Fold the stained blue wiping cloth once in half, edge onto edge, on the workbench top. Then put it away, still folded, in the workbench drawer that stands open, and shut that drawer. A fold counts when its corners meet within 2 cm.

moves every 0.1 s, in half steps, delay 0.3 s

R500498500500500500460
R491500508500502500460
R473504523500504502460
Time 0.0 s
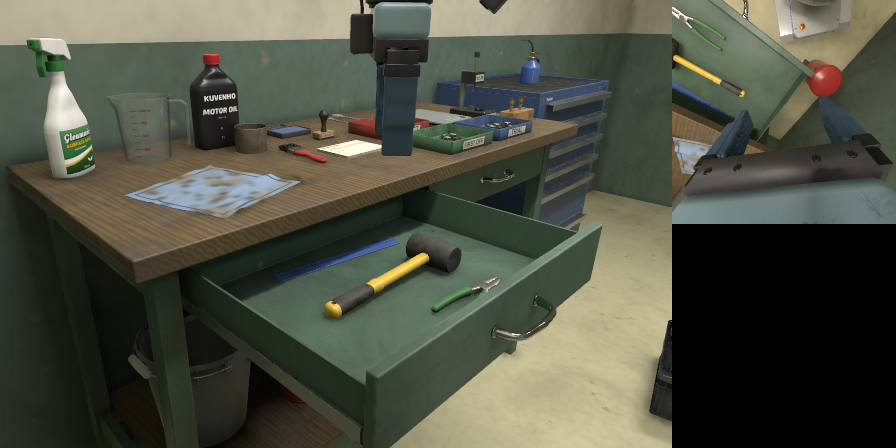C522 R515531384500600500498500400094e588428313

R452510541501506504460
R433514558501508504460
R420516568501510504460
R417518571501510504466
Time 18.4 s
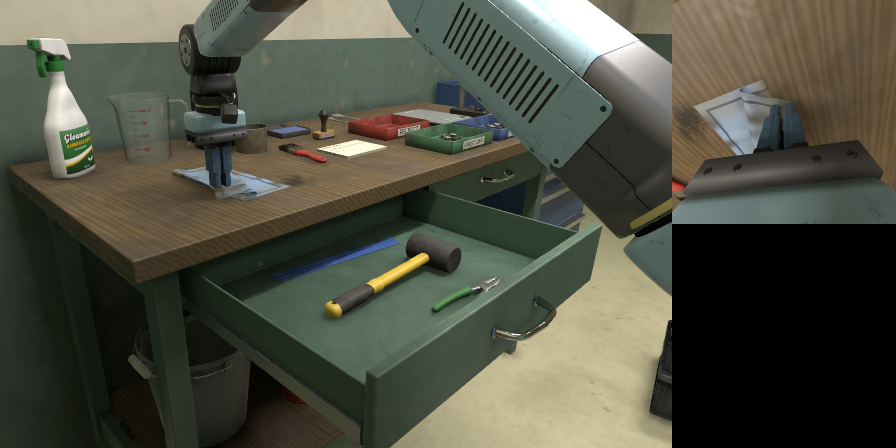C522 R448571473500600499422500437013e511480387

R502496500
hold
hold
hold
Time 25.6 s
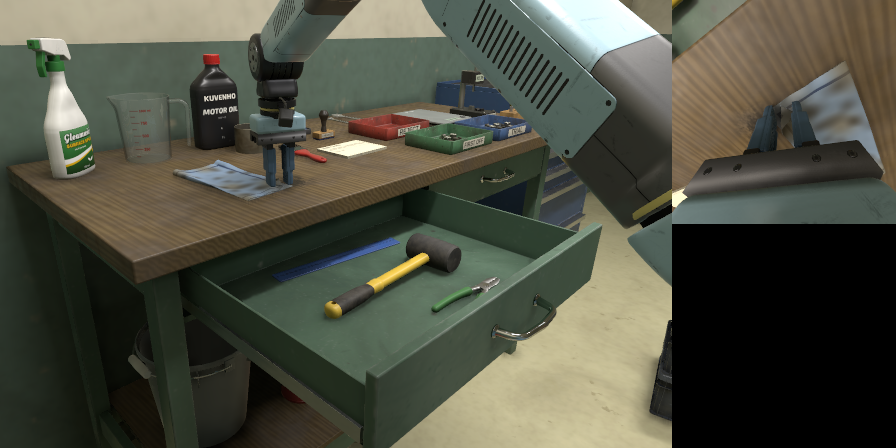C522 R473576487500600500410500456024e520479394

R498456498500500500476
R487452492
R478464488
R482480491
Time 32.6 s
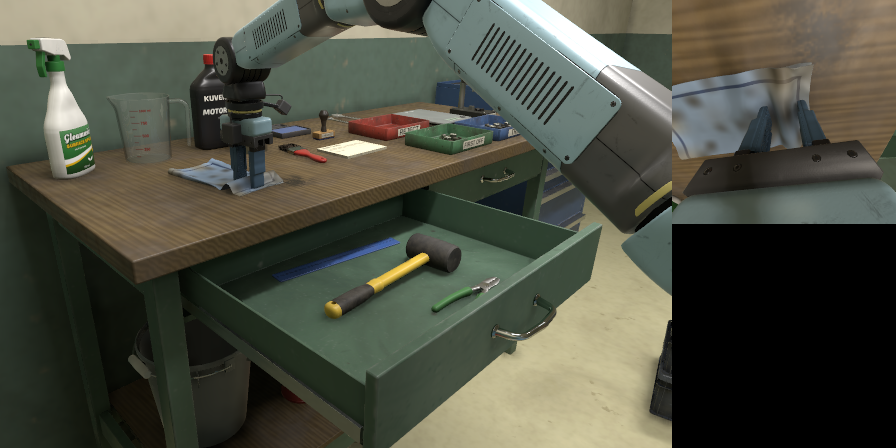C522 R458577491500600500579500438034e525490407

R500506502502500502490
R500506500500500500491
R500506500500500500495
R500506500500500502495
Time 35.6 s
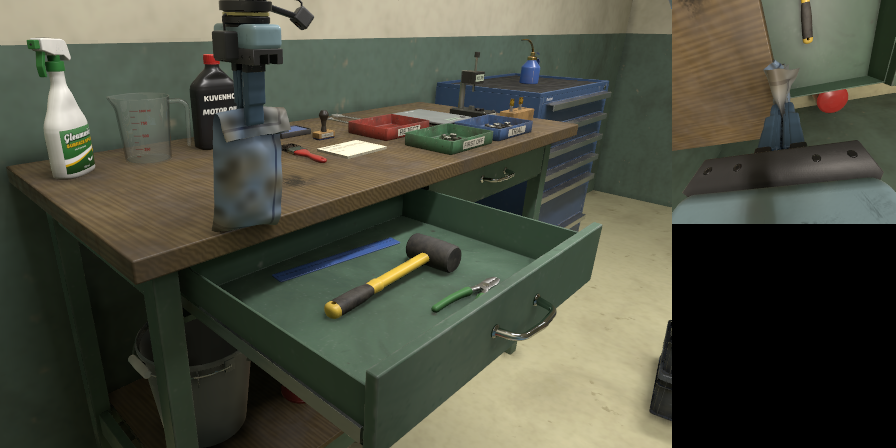C522 R470542434499600500569501428007e546443363

R502608500
R514594487
R528582473
R540570461
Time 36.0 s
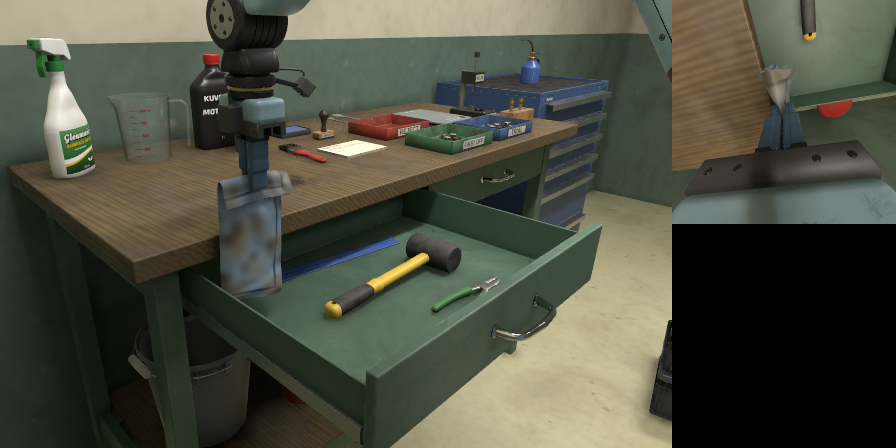C522 R470563433500600500569500428007e542447367

R545564454
R549558451
R550554449
R550552447
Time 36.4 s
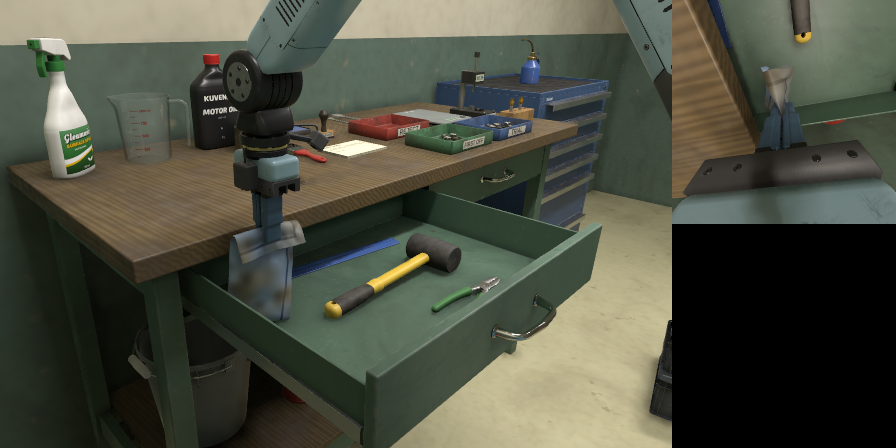C522 R478582425499600500569500428007e540449370

R550552447
R548550449
R547544454
R547542454
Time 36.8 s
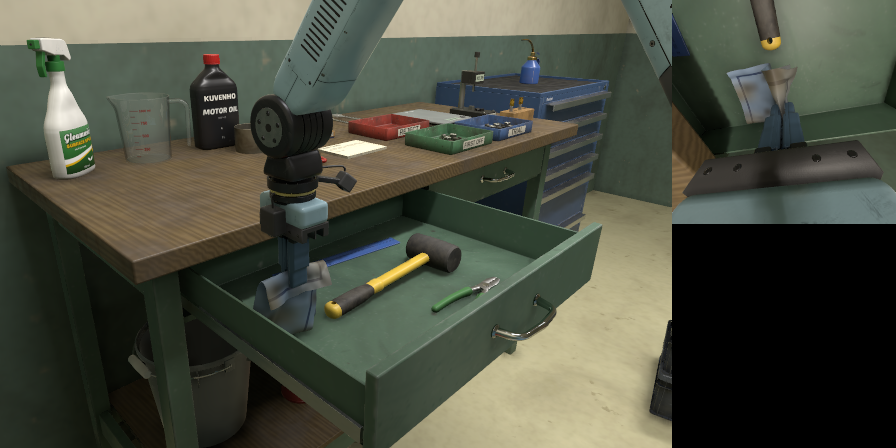C522 R487593416499600500569501428007e540448369

R543542456
R533540466
R519536481
R503534495
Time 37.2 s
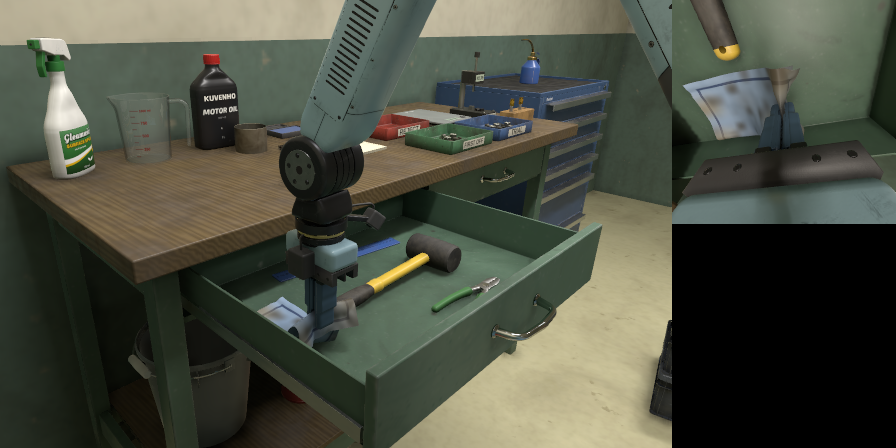C522 R496603406499600500569501428007e540448369

R493532507
R490528512
R491524510500500500540
R502514498500500500540
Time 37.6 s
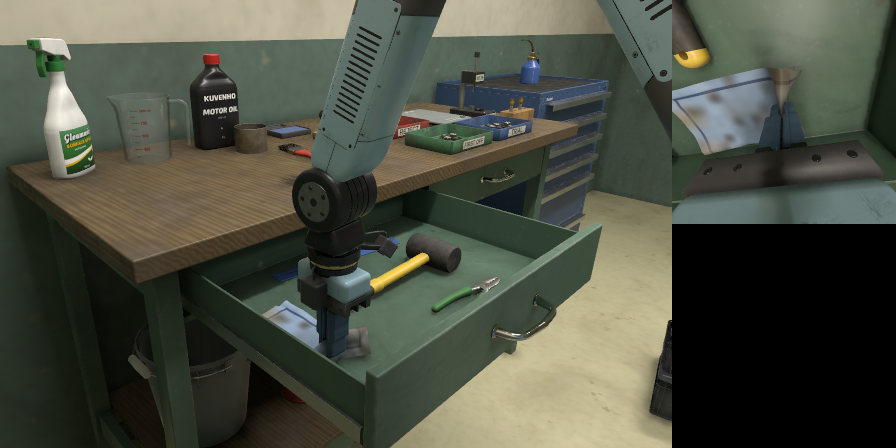C522 R499612403499600500569500428007e536453373

R516506485500500500540
R521504480500500500540
R523504478
R523504478
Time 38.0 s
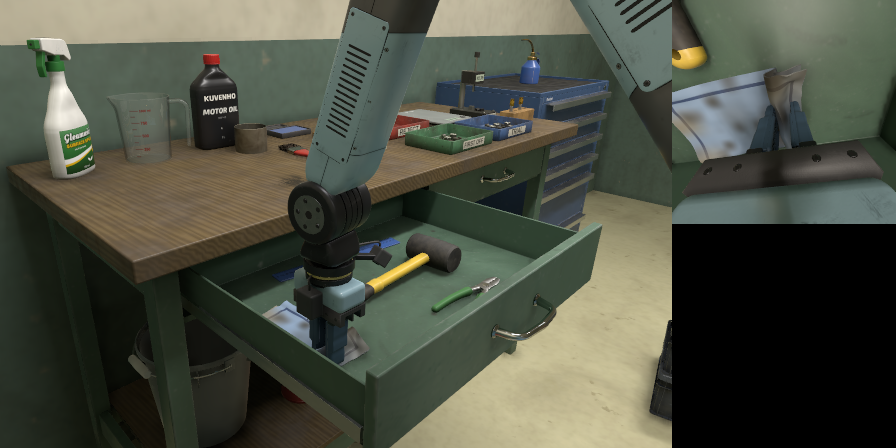C522 R498615403499600500569500428024e533455375

R523504478
R521504478
R521500478
R514480487
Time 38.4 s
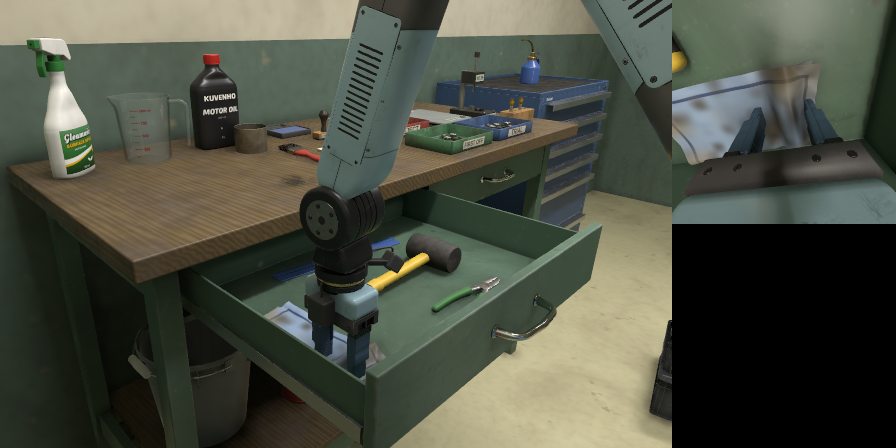C522 R503615399500600500569500428059e535453373

R507454495
R502422500
R502400500
R502390500
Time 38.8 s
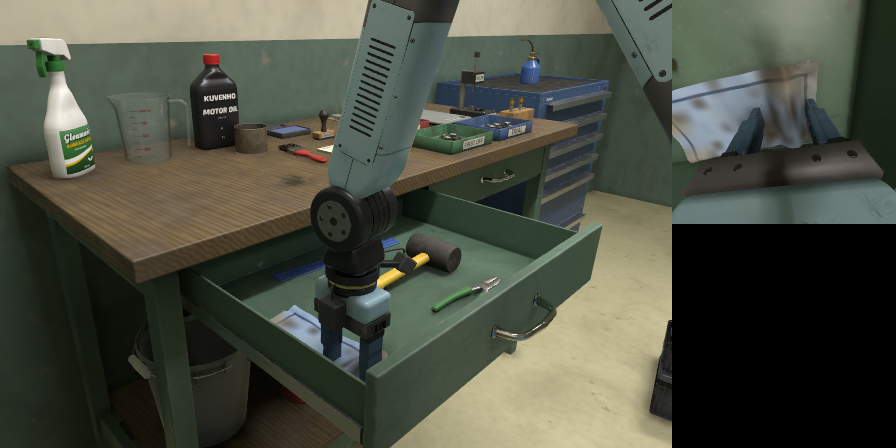C522 R506613396500600500569500428060e536451371

R502394500
R500416500
R500442500
R500470500
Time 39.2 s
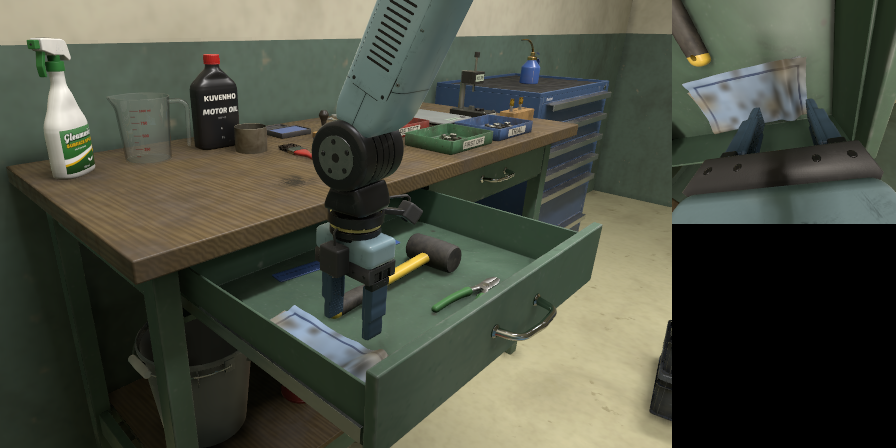C522 R506593396499600500569500428060e550441359

hold
hold
hold
hold
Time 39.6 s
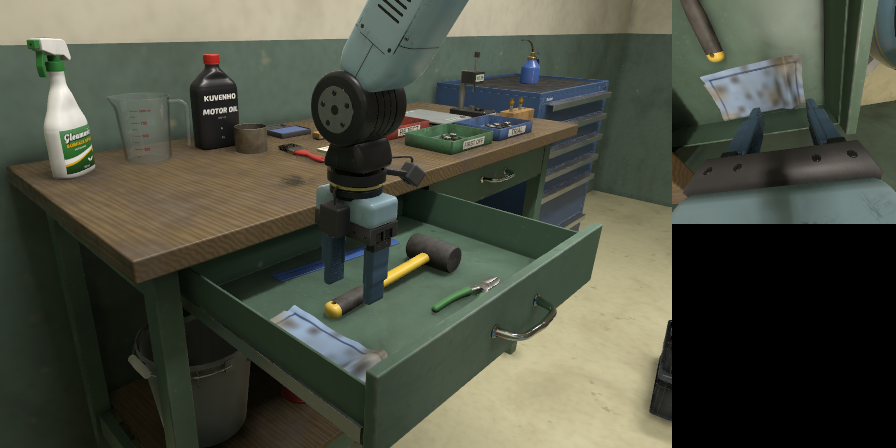C522 R506582396499600500569500428060e557435350

R495500509500514500462
R489502518500530502500
R483506529500546502500
R480508536500560502500
R474510541501568504500
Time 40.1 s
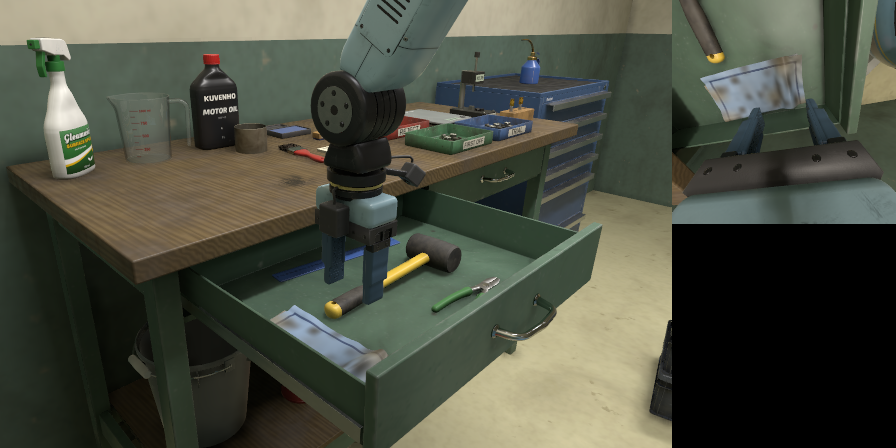C522 R505583397499600500564500423060e556436351

R475508543501570504500
R475508545501570504500
R475508545501570504500
R477508544501570504500
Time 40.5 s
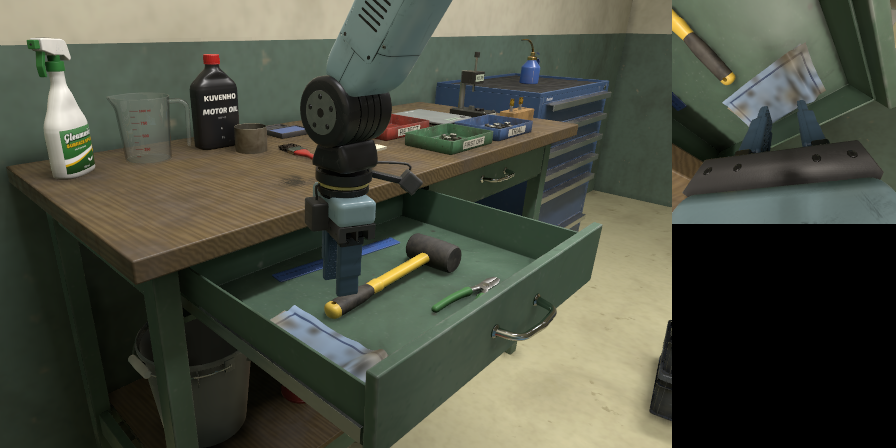C522 R501585405497600501525501403028e549439355

R475508545501570504500
R475512543501572504500
R477514542501570504500
R475522543500558502500
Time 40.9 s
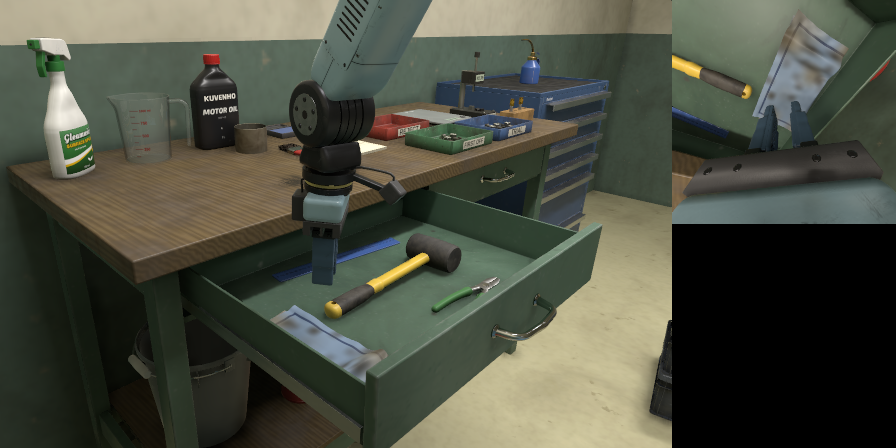C522 R496587413496600502480501402022e544442357

R473528543500544502500
R471544543500524502500
R471552545
R474550537
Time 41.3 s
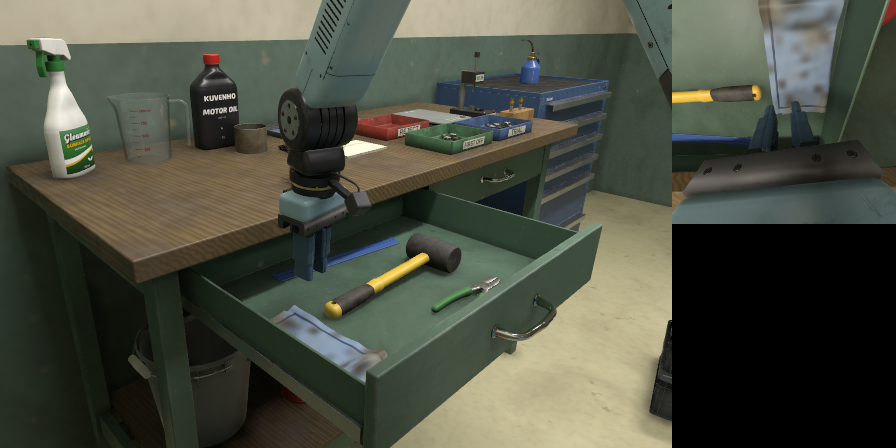C522 R490592423496600505433501426022e531449362

R482534525
R492516512
hold
hold
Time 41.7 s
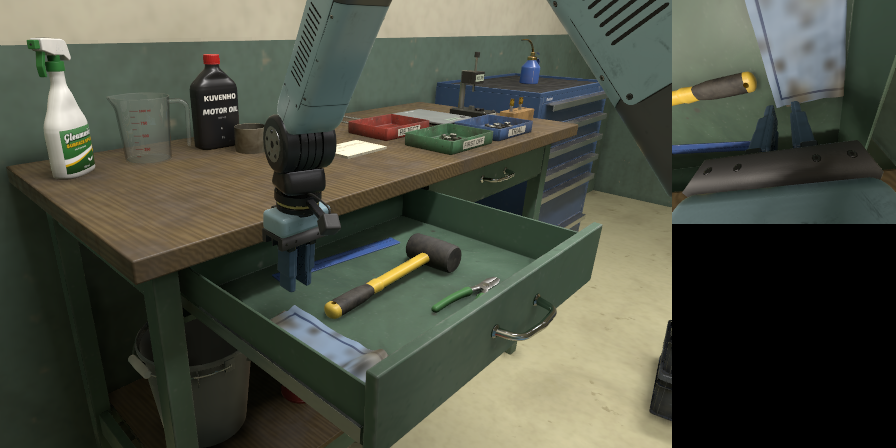C522 R484601431496600505428500431022e525456369

hold
R500502500
R498520502498500502500
R499540504497502505500
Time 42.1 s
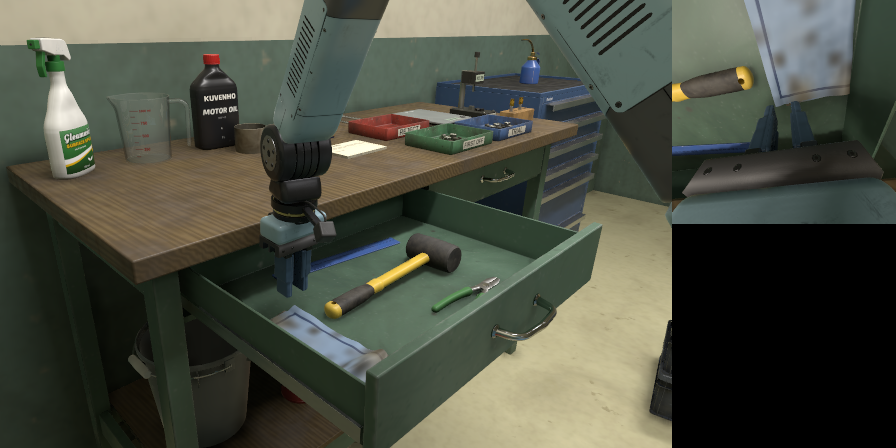C522 R483603432495600505428500430022e524458371

R499548506495502505500
R499544504497500505500
R499528504
R500514500
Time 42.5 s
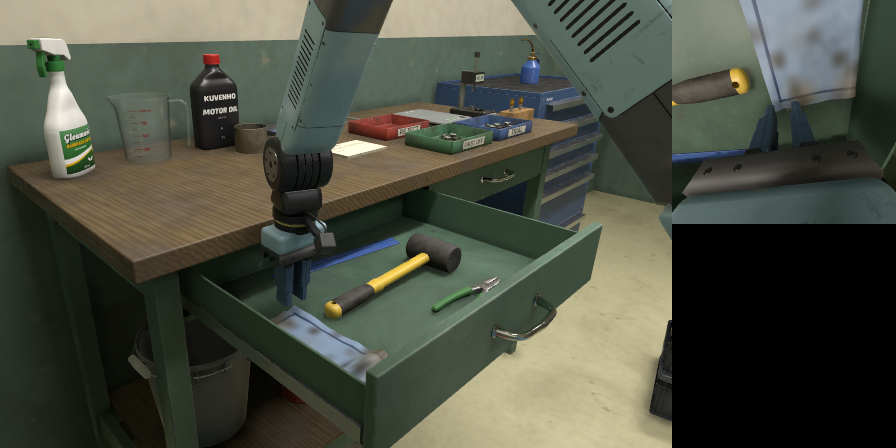C522 R483611433493600503428497431022e523462377

R500506500
R500504500
R500504500
hold
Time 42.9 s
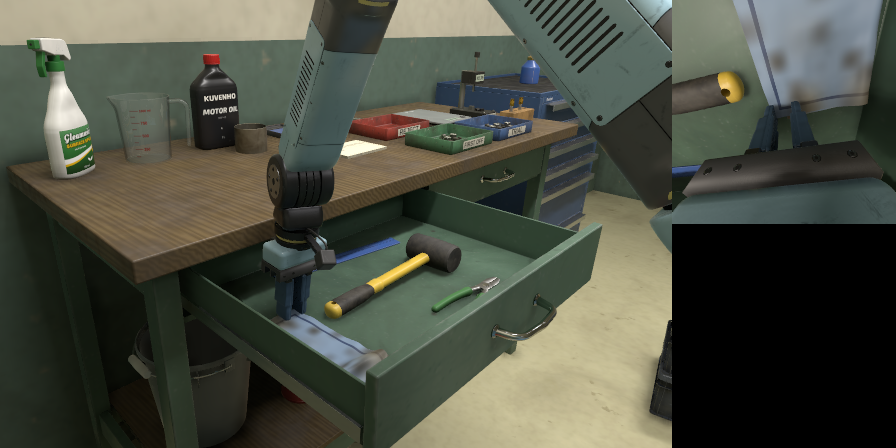C522 R482615434492600503428496431022e522465380

hold
R500502500
R500502498
R497502494498500500490
R495502493498500500490
R493502493500500502490
R495504495500500502490
R500502498500500500496
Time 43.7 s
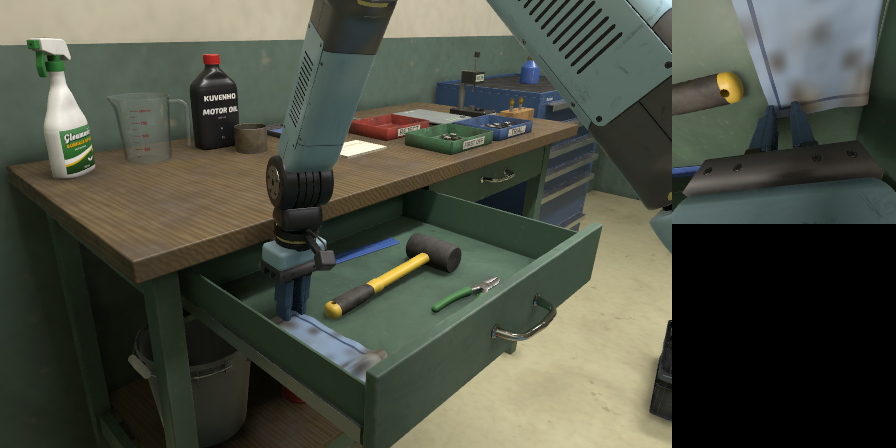C522 R482615433492600502428496431022e522465379

hold
hold
hold
hold
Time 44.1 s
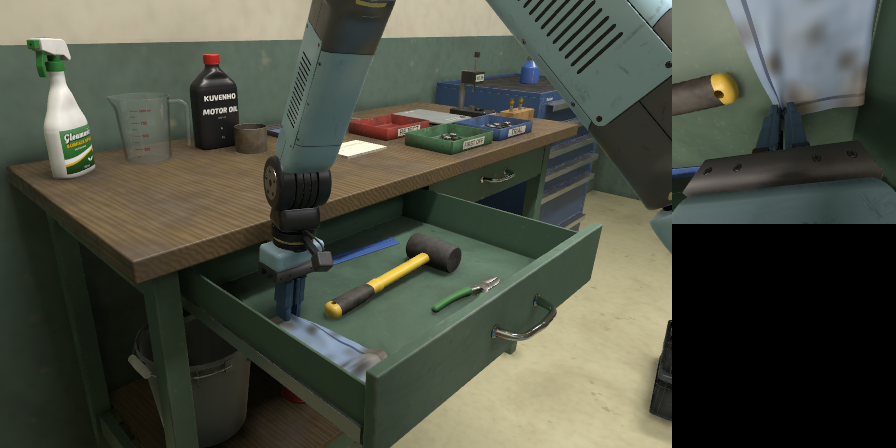C522 R481615432492600502428496431007e521465379

R500496500
R500496500500500500505
R500496500500500500503
R502498498500500500495
hold
R500496500
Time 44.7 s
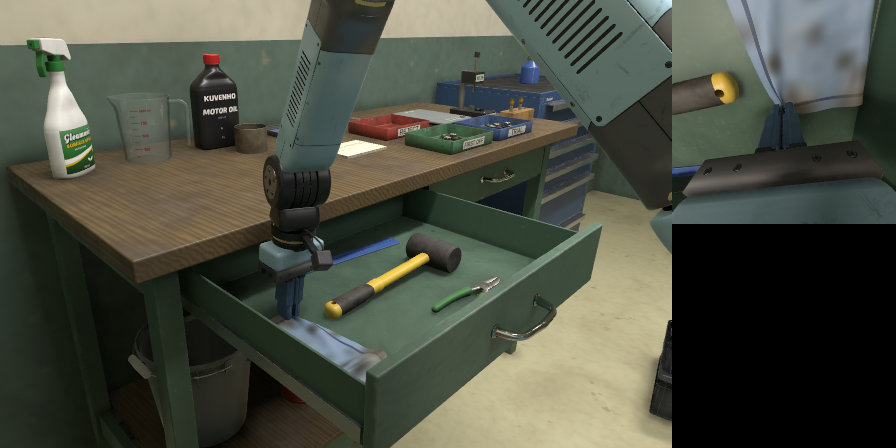C522 R481615432492600502428496431006e521465379

hold
R500496500
R497484496
R493472495
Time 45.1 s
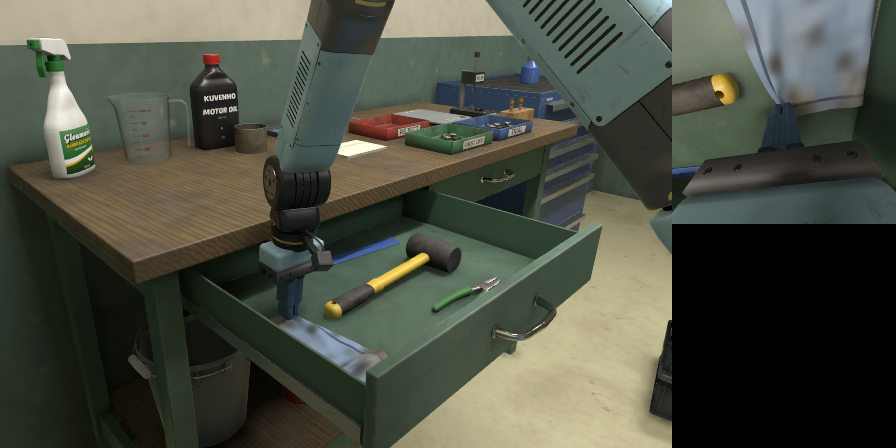C522 R481615432492600502428496431002e521465379

R488478492504500497500
R487496492505498495500
R491512495505498495500
R498518502
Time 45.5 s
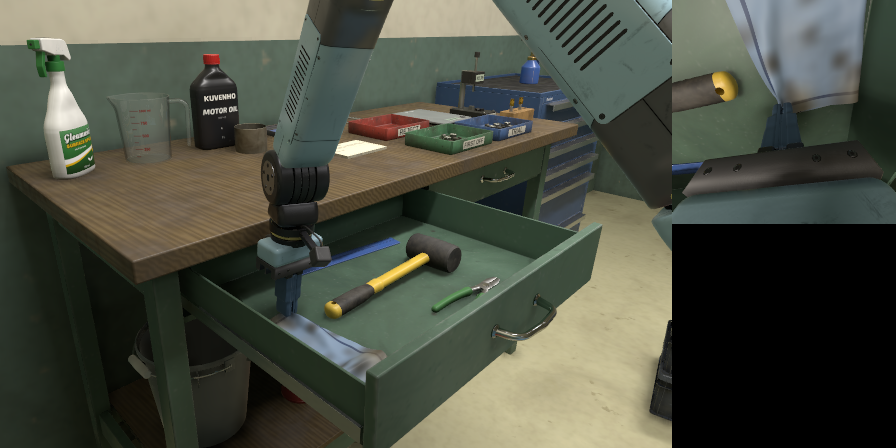C522 R480612432492600502428496431002e522463377

R502514502
R502504502500500500520
hold
hold
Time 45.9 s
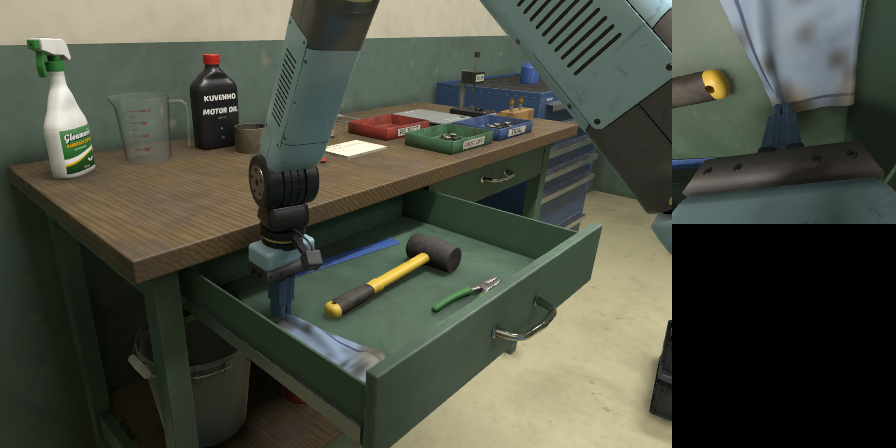C522 R478614431495600505428500430002e518465375

hold
hold
hold
R502496500
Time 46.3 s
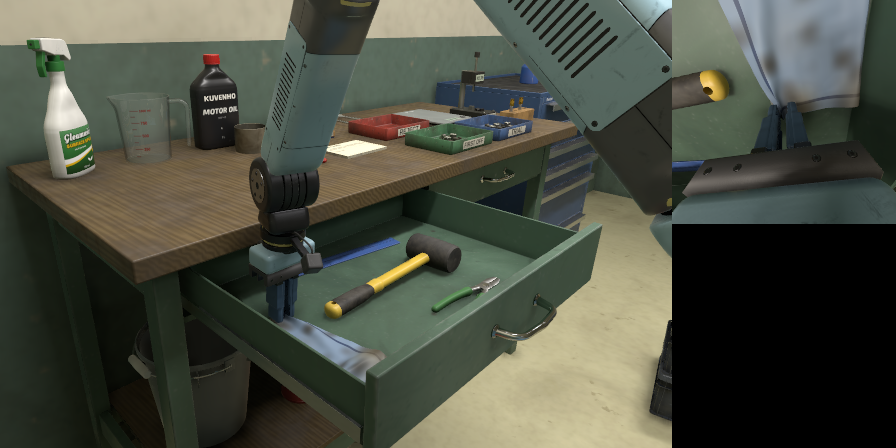C522 R479615431495600505428500430017e517465375

R502482500
R502464498
R505448493
R511444490
R513450492
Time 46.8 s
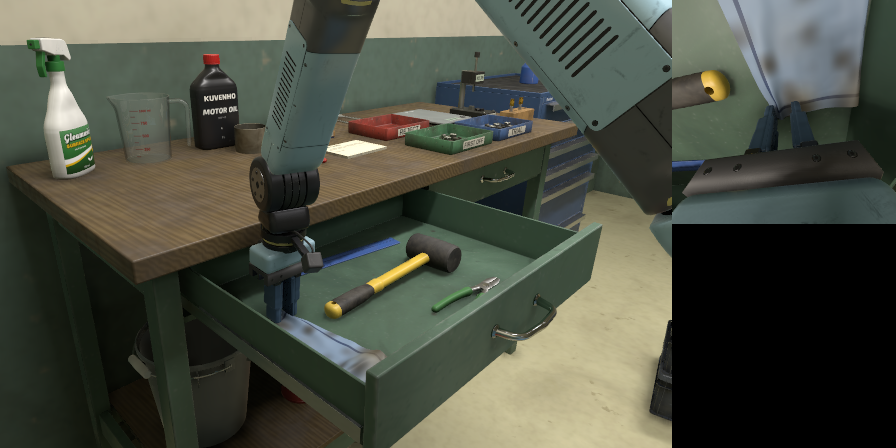C522 R479613431495600505428500430022e519463373

R509464492
R505480495
R502492498
hold
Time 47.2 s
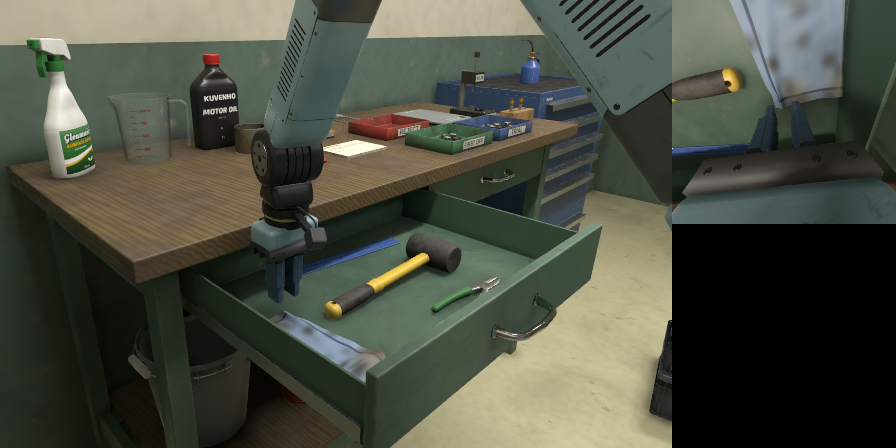C522 R480603430495600505428500430022e522458369

hold
hold
R504476497
R507450495
R512420490
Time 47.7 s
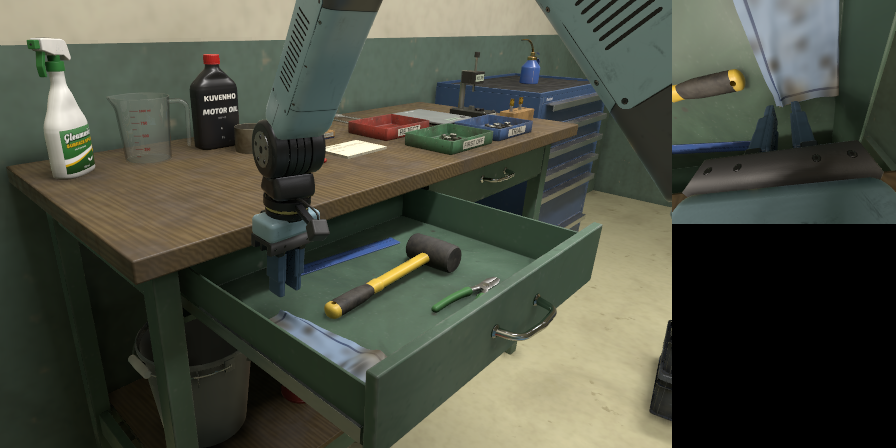C522 R481601429495600505428500430022e523456368

R520410486500500500497
R548420482500500500497
R580446479
R601472475498500498500
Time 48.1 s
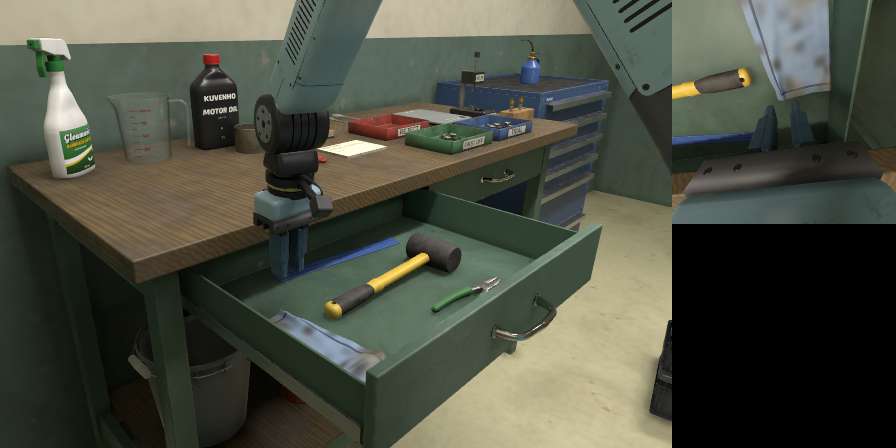C522 R483587427495600505428500430022e531449360

R607490474
R609500476498500498500
R609500476498502498500
R609500476497502496500
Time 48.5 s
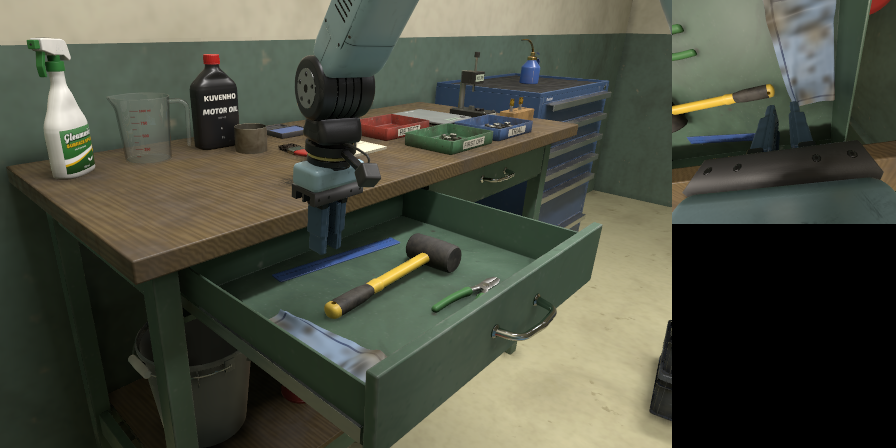C522 R499580423495600505428500430019e541442355

R611500473497500496500
R611500473
R609498476498500498500
R609498476
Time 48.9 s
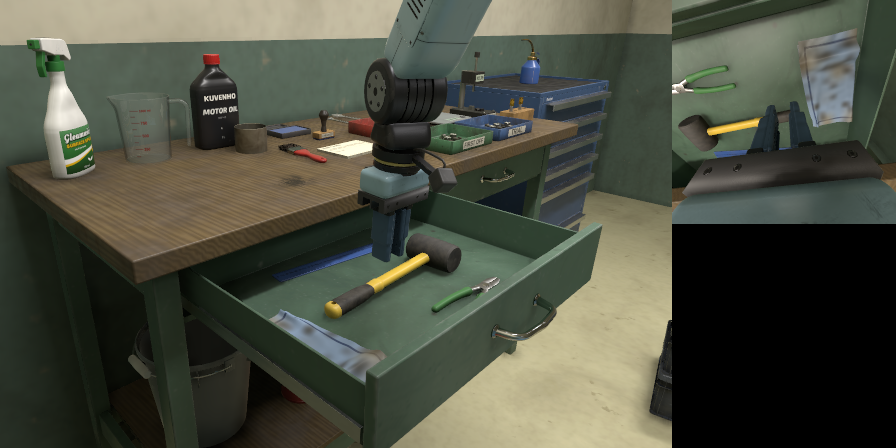C522 R525581417497600503428500431019e555436350

R611498475497500496500
R611500475
R609500476
R609500476498500498500
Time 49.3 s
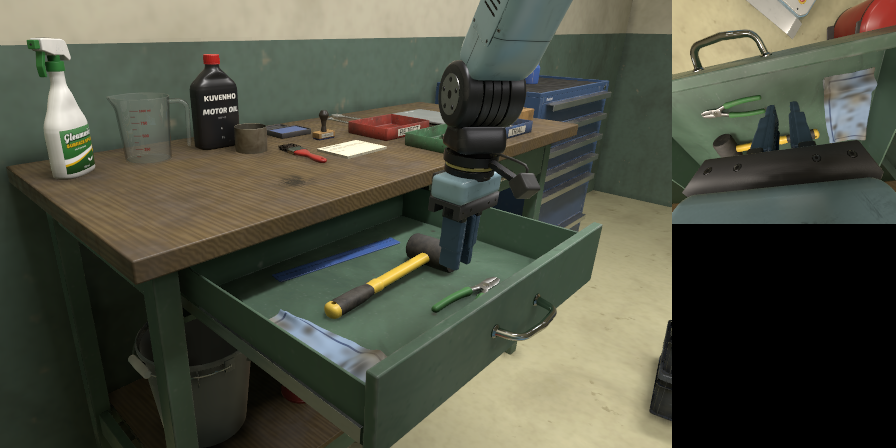C522 R546581412497600502428499431019e564433347

R607502474
R602512477497500496500
R592526478498502498500
R559552486496500501500
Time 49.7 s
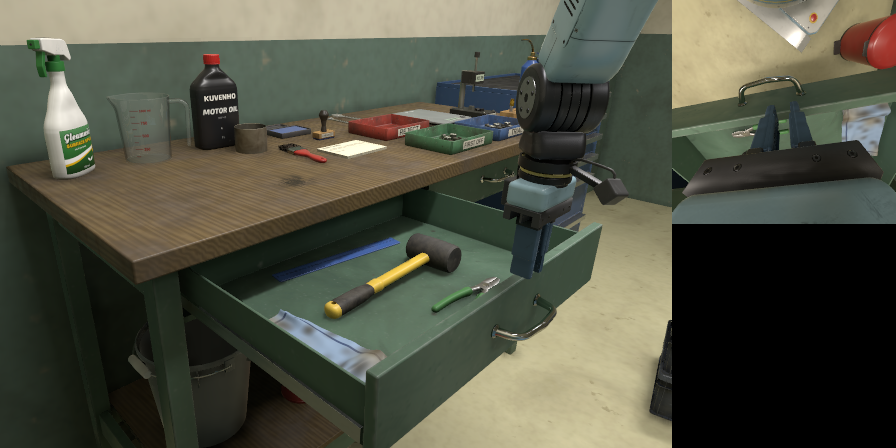C522 R572582406498600501428499431019e574431343

R527574493494500503500
R504586499494500503500
R500584500496500503500
R495566505498500502500
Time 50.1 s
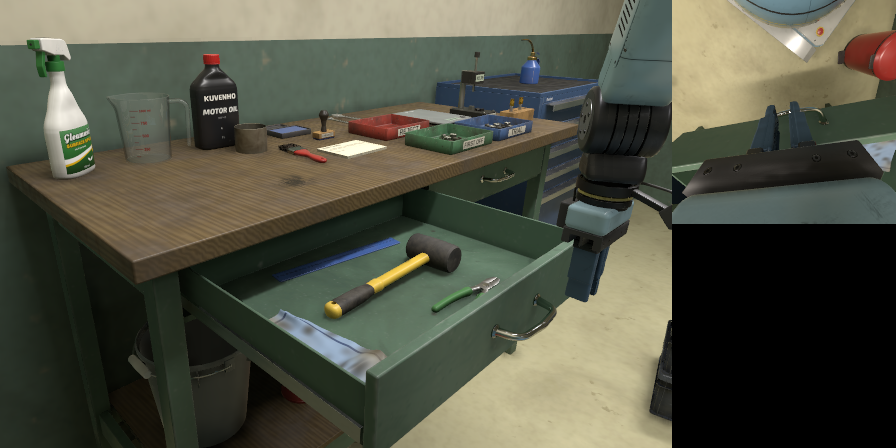C522 R585590403498600499428497431019e576432349

R490544512
R483520519504500497500
R476506526507500495500
R471498531508500497500
